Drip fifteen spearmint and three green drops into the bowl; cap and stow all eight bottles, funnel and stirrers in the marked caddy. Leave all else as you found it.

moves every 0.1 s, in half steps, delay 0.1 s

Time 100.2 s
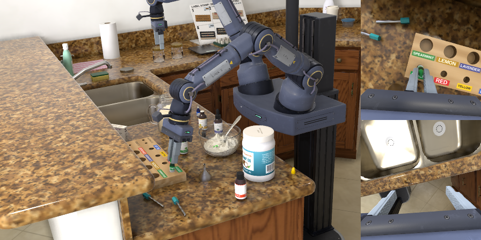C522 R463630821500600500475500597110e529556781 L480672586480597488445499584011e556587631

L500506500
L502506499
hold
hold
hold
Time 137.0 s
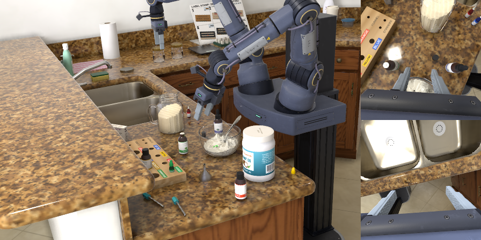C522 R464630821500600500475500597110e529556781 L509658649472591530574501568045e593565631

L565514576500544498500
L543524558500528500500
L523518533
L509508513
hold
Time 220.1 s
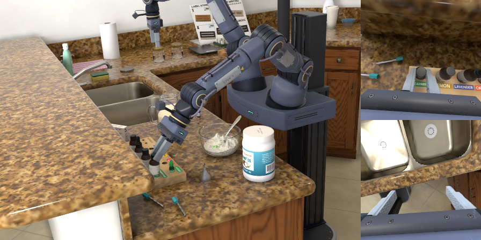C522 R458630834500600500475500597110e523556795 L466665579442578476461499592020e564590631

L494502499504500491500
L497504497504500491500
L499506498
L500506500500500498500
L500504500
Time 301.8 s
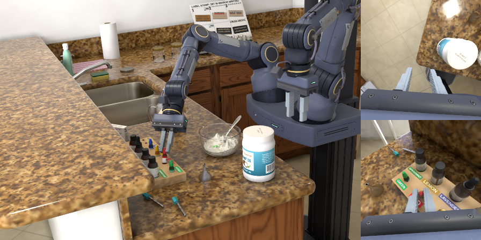C522 R473671601480570432404500529011e507601711 L572631559500600500444500583038e622555618

R501504496518500494500
R499504496517500496500
R499506498513500497500
R499506498509500498500
R500506500
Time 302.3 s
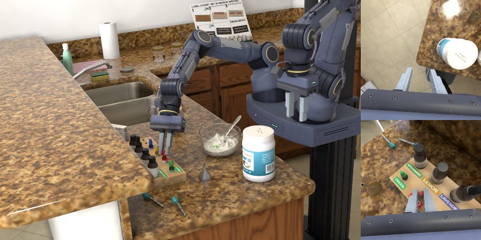C522 R473673600483581443404500529011e510605704 L572631559500600500444500583038e622555618

R501504502
R501502502500500500500
hold
R501498502
hold
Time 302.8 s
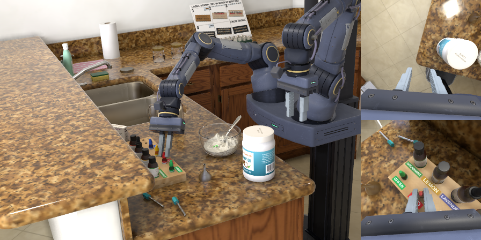C522 R473674599484582445404501529011e510606702 L572631559500600500444500583038e622555618

R501498502500500500518
hold
R501498502
hold
hold
hold
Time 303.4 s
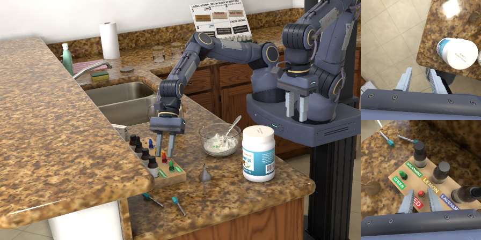C522 R473674599484582445404501529029e510606702 L572631559500600500444500583038e622555618

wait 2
R507450520 L458506520494478507495
R513402538500502500500 L412516538489456512500
R509380556502508499500 L388520552486446515500
R504400567509514496500e514430549 L388522552484448515505
R502432591512520495500e514432559 L391522549483448512500
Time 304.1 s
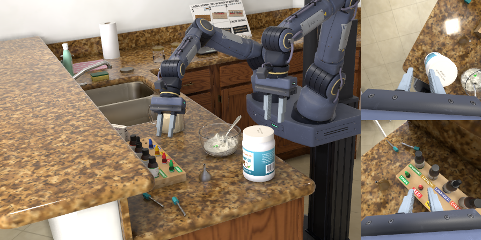C522 R474656607482583447405501532029e512594709 L555634567494599492423501563033e620555618

R504458616514524495500e516430574 L391522549483446512500
R504476631514526493500 L396522544481446510500
R505476637515528491500 L397524542481446510500
R506478638515528489500 L397526542480448507500
R508480638515526491500 L399530542480448505500
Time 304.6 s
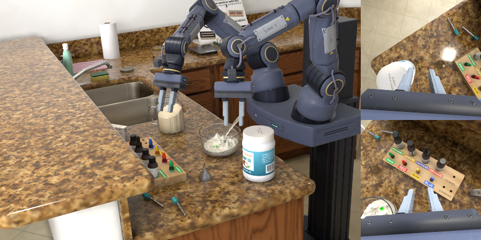C522 R475647638477590462415501553029e517576729 L527641578495596472402500520033e603557617

R506482638515526489500 L406546538479446501500
R506482633513526489500 L422564532480446499500
R506482633511528488500 L440580526480448499500
R509480636511528488500 L461588517482454499500
R512478633512526486500 L483580504488468499500
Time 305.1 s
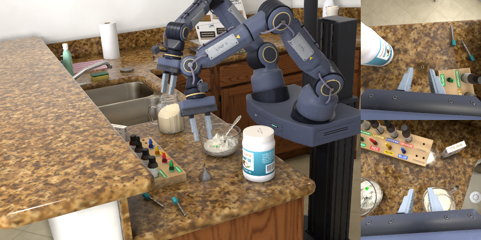C522 R476642673478595477431501572029e528564748 L505657586513589456404500473033e570569625

R514478633512526486500e545480559 L495566495492480498500
R510480631512526486500 L501536494
R508480632512526486500 L502514499
R513480629510526486500
R516480626508528485500
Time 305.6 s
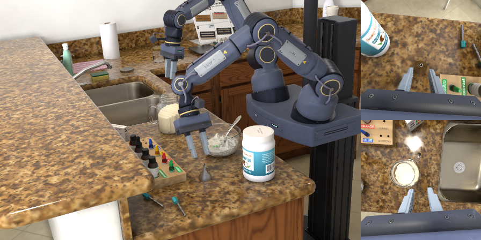C522 R479637707485599491449501586029e542558763 L504669586520587454408500461033e559578628

R512480625508528485500
R509478628508526485500
R505476627506526485500
R505478621504524484500
R504488575502516490500
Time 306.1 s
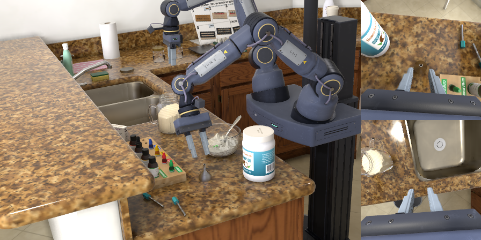C522 R481631740497600498472501596029e553555770 L504669586519587454408500461033e559578627

hold
R502498500
L502498499500498500500
R502498499
hold
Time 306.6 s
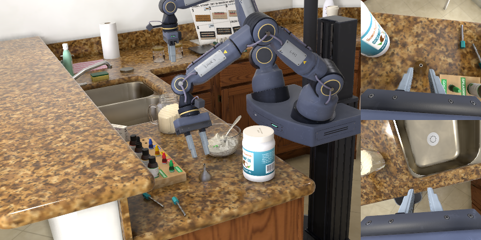C522 R481631747500600499477501597029e554555771 L504669586520587454408500460033e559578627

hold
hold
R502498499 L502500499
R503498497 L505500497
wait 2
R504498499
hold
L503504497
L505518489
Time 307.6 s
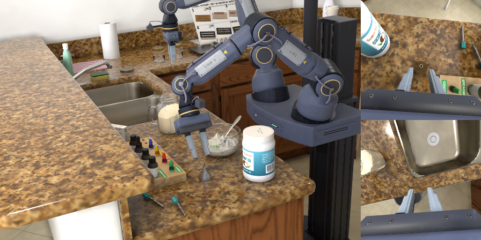C522 R481630746500600499476501597029e554555770 L504669585520587454408500460033e559579627

L509528482
L512532478
L510526484
L506514491
hold
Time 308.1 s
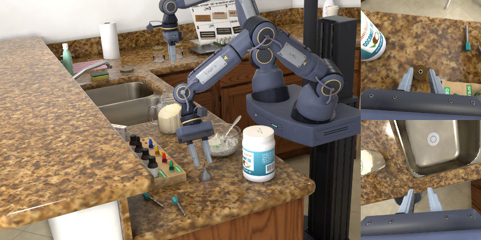C522 R481630746500600499476501597029e554555770 L505675582520587454408500460033e557581625

L502498500
hold
L502498500500500500467
hold
hold
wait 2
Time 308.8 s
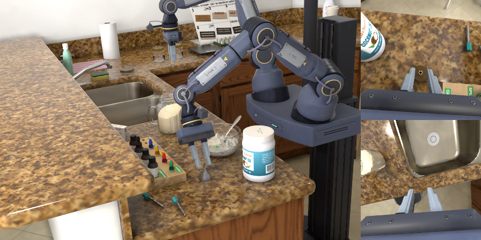C522 R481630746500600499476501597029e554555770 L505676581520587454408500460018e557582625

hold
hold
hold
R502498500500500500533 L501454496
R506498493501504496500 L502408499503500503500
R528494462503524480500 L507390522520500509500
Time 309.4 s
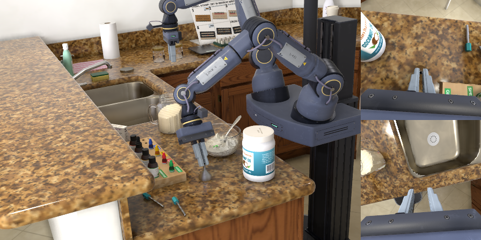C522 R481630746500600499476501597029e554555770 L505673581520586454408500460006e558580625

R550488426505548462500 L512404550539500516500
R557486405502560453500 L520432583554500522500e586450462
R558486399498562452500 L526456610562500526500
R561486396491562452500 L531462621565500527500
R564484392486564451500 L535460624569500530500
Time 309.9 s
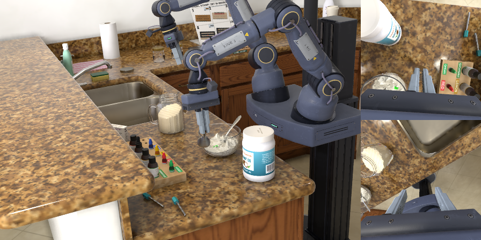C522 R491628728530595494516501599062e543558766 L509651597505599487408499460006e578566619

R560482391478562455500 L537460625569500530500
R559480389474564456500 L537456631569500530500
R554480386469564461500 L537454631569500528500
R549480387464564464500 L536454627569500528500
R544482391460562469500 L531456613565500527500
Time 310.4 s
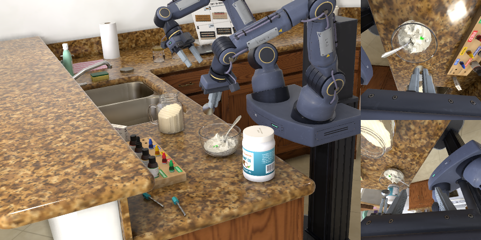C522 R507624699551573454567500574062e542559765 L517640629480587545408499460006e601559614

R541488397459560473500 L528456602562500526500
R535500412471544482500 L525460589552500521500
R528510431485524492500 L521466571541500517500
R517508459494510499500 L514480543524500510500
hold
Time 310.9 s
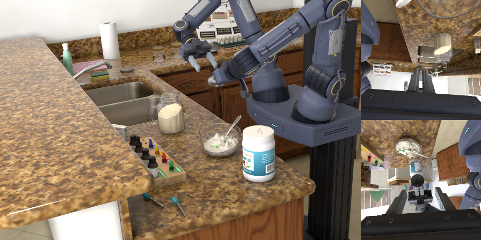C522 R516622675537547420591499541062e547557766 L524630654466551579408500460006e610558612

L503498505504500501500
L501500502
R502500500
hold
hold
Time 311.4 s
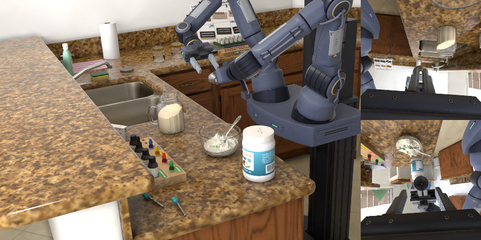C522 R517623673535546419592500539062e547557766 L525629656465546581408500460006e610559611

hold
L501500502
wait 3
R509508490e487506503
R514518477
R513522472
R513522472
